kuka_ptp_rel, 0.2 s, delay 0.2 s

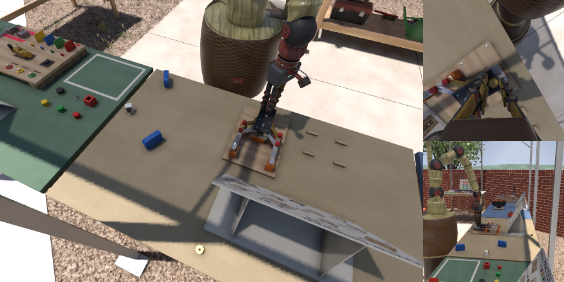R joints -17 3 44 114 0 19 157, 398 113 936, 0 0 -100, -64 77 0, 26. Torso joints 315. Base. Camera 950 -89 1501, -55 -1 -83, -7 100 4

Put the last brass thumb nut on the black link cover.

PTP_REL {A1 0.05, A2 -0.94, A3 -0.76, A4 0.48, A5 -0.05, A6 1.27, A7 -0.50}
GRIP(25.5)
